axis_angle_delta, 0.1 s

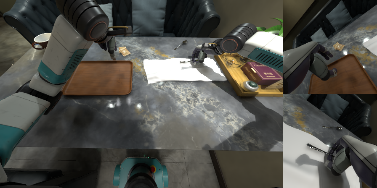R 616 -292 3, -1 14 -99, 100 -1 -1, 0, tips 18 38 103, 20 55 103, 7 32 73, -8 29 66, -17 31 59. L 541 130 115, 13 3 -99, -98 -17 -14, 40, tips 15 -20 122, 24 -75 123, 6 -75 123, -9 -31 78, -18 -33 71. Camera 166 1 373, 53 1 -85, 2 -100 0

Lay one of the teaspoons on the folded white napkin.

right position: -0.2 -0.1 -0.1; rotation: 0.16 -0.46 -0.87 0.3; thumb: 0.0 0.3 -0.2; index: 0.1 -0.4 -0.2; middle: 0.0 0.0 0.1; ring: 0.0 0.0 -0.2; little: 0.1 -0.1 0.2
left position: -0.1 -0.1 0.1; rotation: -0.07 -0.33 -0.94 0.2; gripper: 4.1; thumb: 0.0 0.0 0.0; index: 0.0 0.0 0.0; middle: 0.0 0.0 0.0; ring: 0.0 0.0 0.0; little: 0.1 0.0 0.1
